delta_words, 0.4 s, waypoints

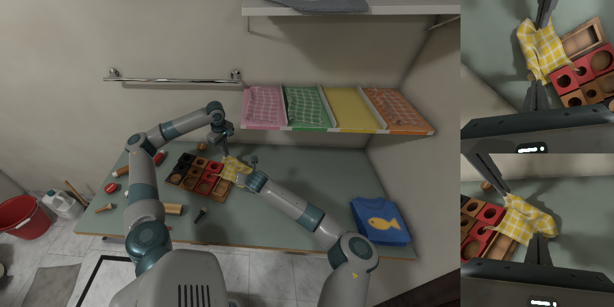R 52 794 619, -10 76 64, 97 21 -9, 2. L -43 747 751, 12 99 5, -68 12 -72, 3. Base. Camera 834, -2 71 71, 100 3 0

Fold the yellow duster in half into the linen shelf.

R down 1 tipleft 1 close 1 L left 4 up 9 near 6 tipaway 1 tipright 1 close 2 B500500500
